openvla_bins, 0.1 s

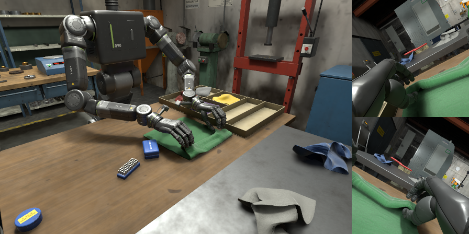R 46 102 805, 60 80 1, 53 -38 -76, 24, tips 15 27 124, 21 67 125, 4 67 125, -13 67 122, -27 69 109. L 180 46 921, 35 91 -21, -53 38 76, 25, tips 15 -27 124, 21 -67 125, 4 -67 125, -13 -67 121, -28 -70 109. Base. Camera 1272, -2 -91 -42

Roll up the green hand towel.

127 125 127 134 124 136 85 128 125 128 128 131 128 128 131 128 128 131 128 128 131 128 127 125 127 136 125 135 88 128 130 128 128 126 128 128 126 128 128 126 128 128 126 128 128 128 128
